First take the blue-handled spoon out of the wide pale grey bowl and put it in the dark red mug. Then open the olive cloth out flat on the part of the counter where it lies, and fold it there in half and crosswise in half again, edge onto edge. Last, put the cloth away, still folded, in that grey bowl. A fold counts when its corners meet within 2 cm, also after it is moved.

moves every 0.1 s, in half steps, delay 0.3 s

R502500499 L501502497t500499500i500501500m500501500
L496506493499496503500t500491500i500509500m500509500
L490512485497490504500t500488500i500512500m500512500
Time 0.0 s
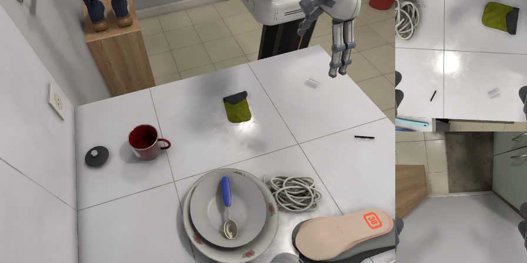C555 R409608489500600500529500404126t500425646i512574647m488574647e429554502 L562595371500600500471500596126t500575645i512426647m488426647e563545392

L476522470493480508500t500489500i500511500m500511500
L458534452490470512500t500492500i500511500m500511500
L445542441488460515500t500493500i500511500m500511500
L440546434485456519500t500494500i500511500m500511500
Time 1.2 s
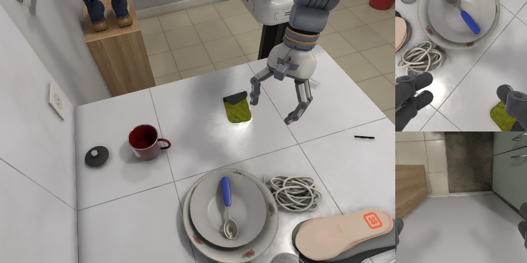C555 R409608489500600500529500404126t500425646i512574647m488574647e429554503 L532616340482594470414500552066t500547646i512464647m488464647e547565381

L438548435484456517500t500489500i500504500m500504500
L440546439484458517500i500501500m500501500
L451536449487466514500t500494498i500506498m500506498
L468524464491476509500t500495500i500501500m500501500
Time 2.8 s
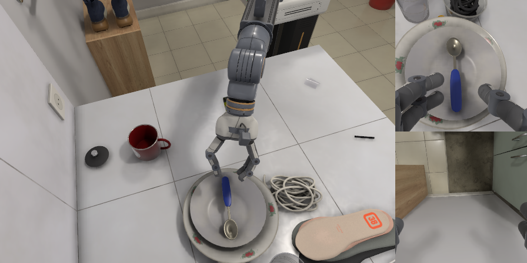C555 R409608489500600500529500404126t500425646i512574647m488574647e429554503 L509643316486583446401485504038t500528646i512473646m488473646e526593371

L497556490
L499540494
L500528496
L503518496
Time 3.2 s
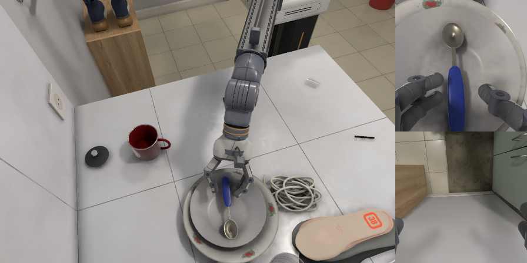C555 R409608489500600500529500404126t500425646i512574647m488574647e429554503 L508658313485583446401485504039t500528646i512473646m488473646e525606368

hold
L501504497
hold
hold
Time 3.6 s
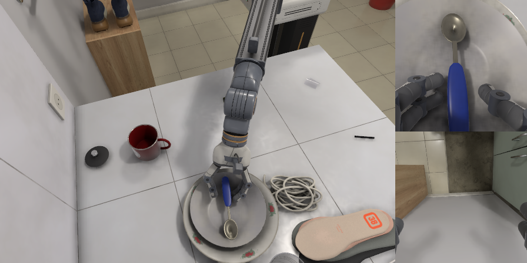C555 R409608489500600500529500404126t500425646i512574647m488574647e429554503 L508662312485583446401485504039t500528646i512473646m488473646e525609368

hold
hold
L504502498
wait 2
Lt500499500
Lt500490500i500509500m500509500
Lt500487500i500512500m500512500
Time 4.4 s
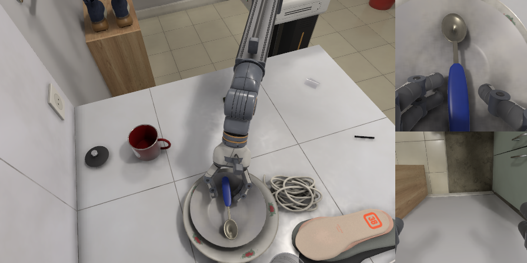C555 R409608489500600500529500404126t500425646i512574647m488574647e429554503 L508662312485583446401485504039t500528646i512473646m488473646e525609367

Lt500487500i500512500m500512500
Lt500494500i500511500m500511500
Lt500500499i500499500m500505500
Lt500497499i500503499m500500499
Lt500491497i500506498m500502499
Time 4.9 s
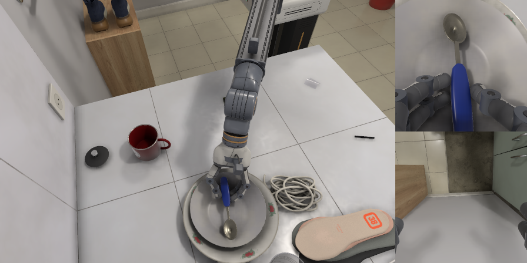C555 R409608489500600500529500404126t500425646i512574647m488574647e429554503 L508662312485583446401485504017t500517646i512482647m488484647e525609367

Lt500486495i500511496m500505497
Lt500485494i500513495m500508497
Li500515495
Lt500489495i500516494
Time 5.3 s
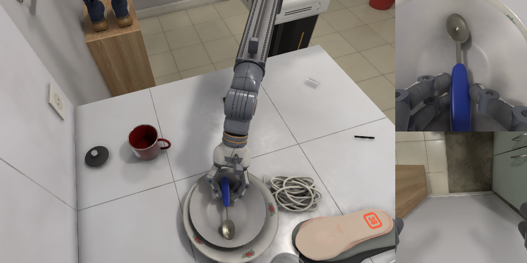C555 R409608489500600500529500404126t500425646i512574647m488574647e429554503 L508662312485583446401485504014t500515646i512481648m488488646e525609367

Lm500503499
Lt500491497i500515495m500501500
Lt500493497i500513495m500499500
Li500513496
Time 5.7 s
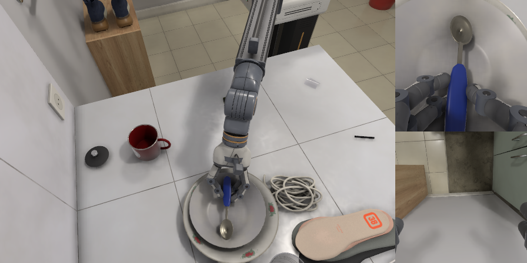C555 R409608489500600500529500404126t500425646i512574647m488574647e429554503 L508662312485583446401485504010t500513645i512481647m488491644e525609367

L500494500m500501500
L498482501
L493460504
L488436508
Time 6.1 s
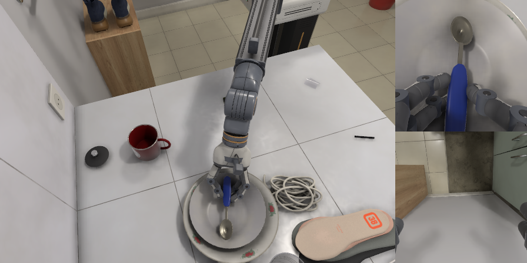C555 R409608489500600500529500404126t500425646i512574647m488574647e429554503 L508662312485583446401485504011t500513645i512481647m488490645e525609368

L478420518501500502500
L466414526505498504500
L454420533507496505500t500492497i500514495m500502499
L444430540511494508500
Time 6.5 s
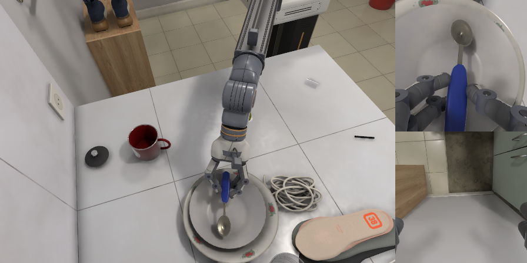C555 R409608489500600500529500404126t500425646i512574647m488574647e429554503 L506651314485583446401485504011t500513645i512481647m488490645e522598370

L438438545512492510500i500515495
L435442549513492509500t500491497
L432448551517490511500i500515494
L426456553519488515500
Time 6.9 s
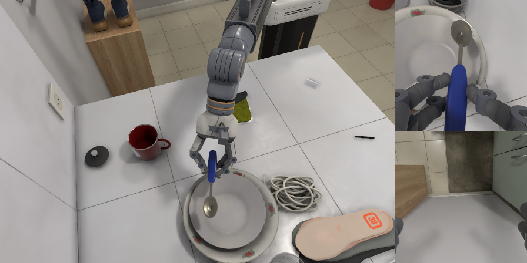C555 R409608489500600500529500404126t500425646i512574647m488574647e429554502 L495636322483585450402480500010t500513645i512481647m488491645e514584374

L423468555523486519500m500502499
L418478560529484521500t500490496i500515494
L418486560531482522500t500489496i500516494
L420488559530482523500
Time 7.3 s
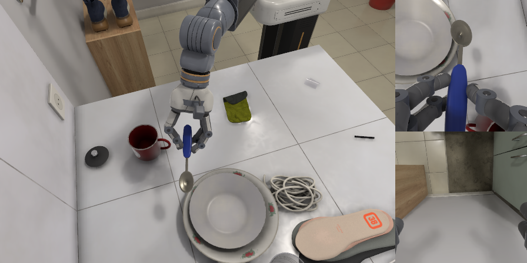C555 R409608489500600500529500404126t500425646i512574647m488574647e429554502 L480625333479589459404472489010t500513645i512481647m488491645e504574379

L425490556529484521500
L430490552526484520500
L444492540522488516500
L463496528514492511500
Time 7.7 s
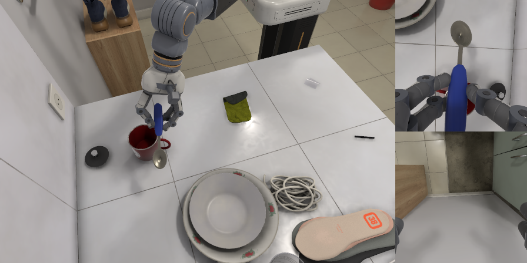C555 R409608489500600500529500404126t500425646i512574647m488574647e429554502 L463622346469592475412462471010t500513645i512481647m488492644e494570381

L480498514508496507500
hold
hold
hold
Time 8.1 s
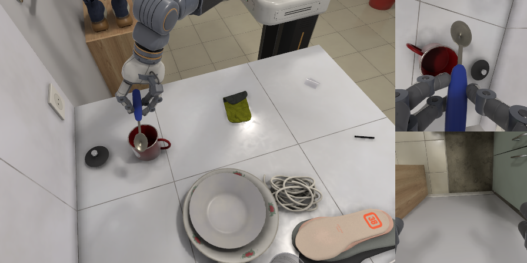C555 R409608489500600500529500404126t500425646i512574647m488574647e429554502 L452620354462591484419459458010t500513645i512481647m488492644e489569383

hold
L498506505509494504500
L492510515518488509500
L485516528531480511500
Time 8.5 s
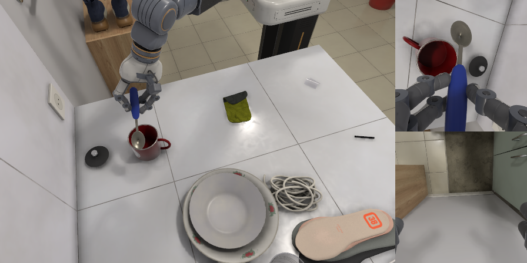C555 R409608489500600500529500404126t500425646i512574647m488574647e429554502 L452620355461591485419459458010t500513645i512481647m488492644e489569383

L479522538539474516500
L475526540543472518500i500517493m500501500
L480530535539474518500
L488546520527482513500
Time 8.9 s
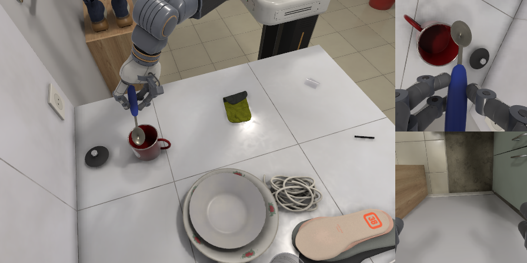C555 R409608489500600500529500404126t500425646i512574647m488574647e429554502 L448623361455589497429463440010t500513645i512481647m488492644e489572382

L497562504515490508500
L502570490506496504500
L504570487
L505562488
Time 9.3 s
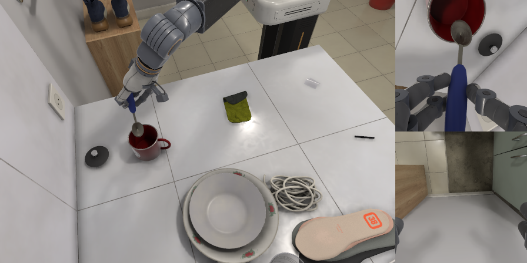C555 R409608489500600500529500404126t500425646i512574647m488574647e429554502 L445632366447584508442470424010t500513645i512481647m488492645e491582380

L506548490
L505530493
L503520496
L501510497
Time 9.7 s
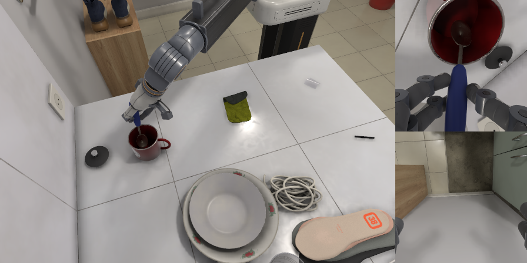C555 R409608489500600500529500404126t500425646i512574647m488574647e429554502 L445644364446584508442471424010t500513645i512481647m488492645e492593378

hold
hold
hold
Lt500495498i500509497
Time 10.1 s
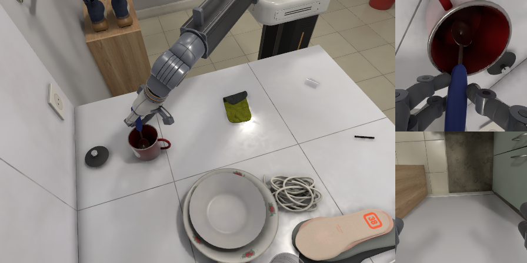C555 R409608489500600500529500404126t500425646i512574647m488574647e429554502 L445647363446584508442471424010t500513645i512481647m488492645e492595378

Lt500499500i500501500m500501500
Lt500502500i500499500m500498500
Lt500503500i500498500m500497500
Lt500504500i500497500m500495500
Lt500509500i500493500m500490501
Li500494499m500489501
Lt500506500i500498499m500491501
Li500501500m500494501
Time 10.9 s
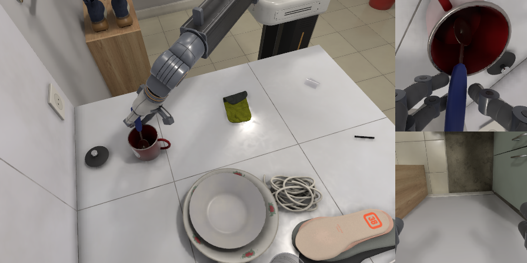C555 R409608489500600500529500404126t500425646i512574647m488574647e429554502 L445647363446584508442471424021t500519646i512477648m488486645e492595378

Li500502500
hold
hold
hold
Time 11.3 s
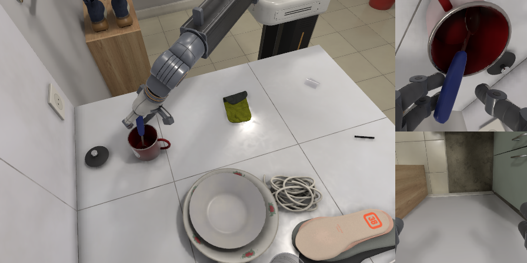C555 R409608489500600500529500404126t500425646i512574647m488574647e429554502 L445647363446584508442471424032t500525646i512475647m488477646e492595378

hold
L505500502t500499500i500502500m500501500
L510500506
L516494510
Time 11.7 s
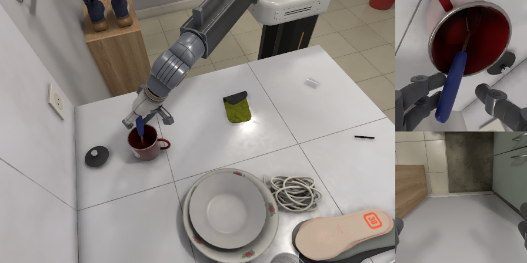C555 R409608489500600500529500404126t500425646i512574647m488574647e429554502 L445647363446584508442471424032t500525646i512475647m488476647e492595378

L522484511
L532466506
L541452501500504500500
L552454500495518498500
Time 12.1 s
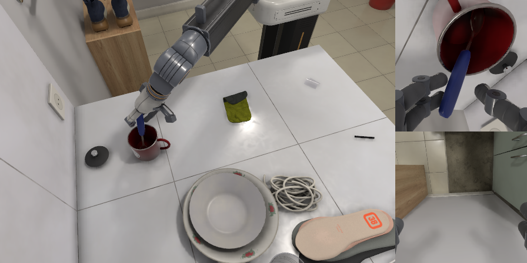C555 R409608489500600500529500404126t500425646i512574647m488574647e429554502 L448645365446584508443471424030t500524646i512477647m488477647e494594380

L561466505489534497500
L569480512487550496500
L571488516484558495500
L571494516481560494500
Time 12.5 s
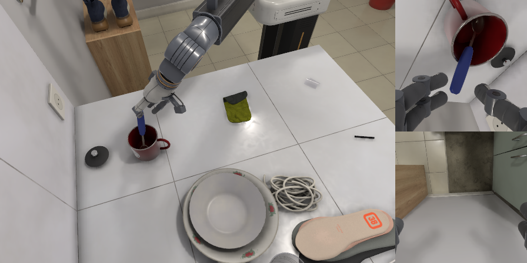C555 R409608489500600500529500404126t500425646i512574647m488574647e429554502 L458636366448585511434468432030t500524646i512477647m488477647e502586380

L570496518481562494500
L569498516481562494500
L566500516481562494500
L562508516481562494500
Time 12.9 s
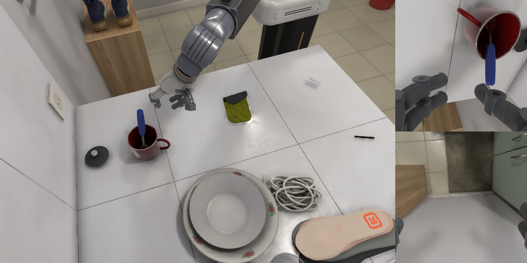C555 R409608489500600500529500404126t500425646i512574647m488574647e429554502 L473634370458589520411465470030t500524646i512477647m488477647e509582379

L560516517483562493500
L557520516483562493500
L557522516482562496500
L557522516482562496500
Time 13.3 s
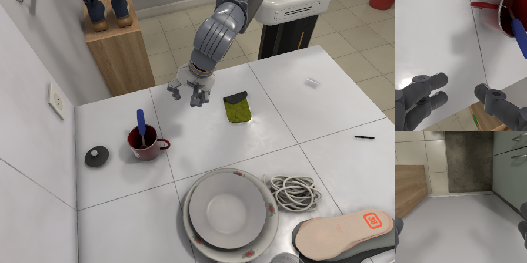C555 R409608489500600500529500404126t500425646i512574647m488574647e429554502 L486635374471593523407467516030t500524646i512477647m488477647e514581381

L557522516481562494500
L557522516481564494500
L560522517481564494500
L559522515481564494500
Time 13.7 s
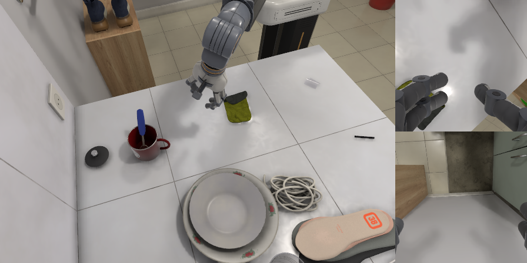C555 R409608489500600500529500404126t500425646i512574647m488574647e429554502 L498640377484597520422475558030t500524646i512477647m488477647e518583386

L557522516479562495500
L556522517481562494500
L554522517482558496500
L544518511487546496500
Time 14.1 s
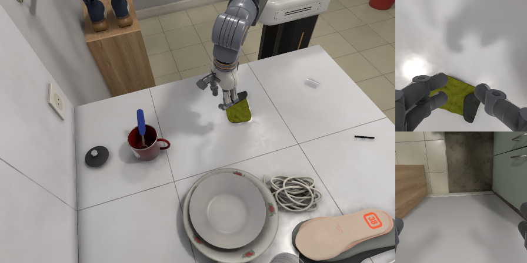C555 R409608489500600500529500404126t500425646i512574647m488574647e429554502 L510644380495599511456488589030t500524646i512477647m488477647e523585395

L530512507491532496500
L514506502495516498500
hold
L502502499500500500500
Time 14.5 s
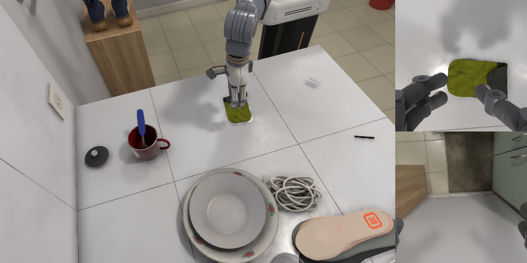C555 R409608489500600500529500404126t500425646i512574647m488574647e429554502 L519647383500600501488499599030t500524646i512477647m488477647e528588404

hold
L502506499
L510528497500498500500
L518554495500496500500
L524574494500494500500
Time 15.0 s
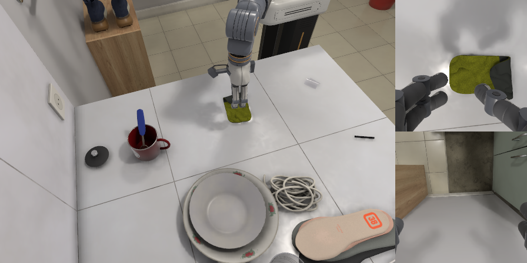C555 R409608489500600500529500404126t500425646i512574647m488574647e429554502 L520648383500600500490500599030t500524646i512477647m488477647e529588405

L524580494500494500500
L516566496500496500500
L505546497
L502522499
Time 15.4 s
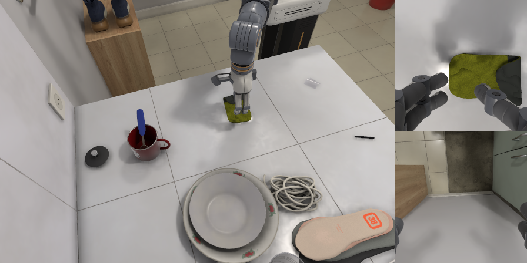C555 R409608489500600500529500404126t500425646i512574647m488574647e429554502 L523659383500600500487500599030t500524646i512477647m488477647e532599404

L502508499
L502502499
hold
hold
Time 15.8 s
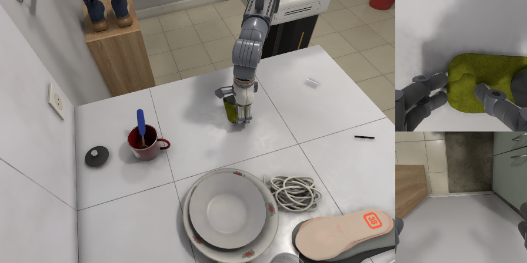C555 R409608489500600500529500404126t500425646i512574647m488574647e429554502 L524667382500600500486500599030t500524646i512477647m488477647e532604404

L502506499
L502510499
L501510497
L501510497
L502510499
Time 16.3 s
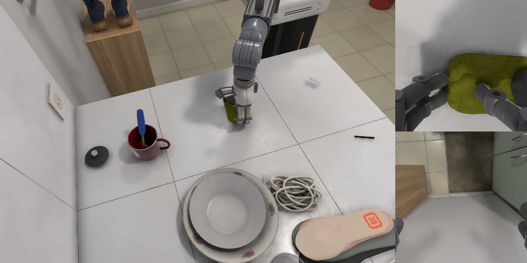C555 R409608489500600500529500404126t500425646i512574647m488574647e429554502 L524668382500600500486500599030t500524646i512477647m488477647e533605404

L502512499
L501502497t500501500
hold
hold
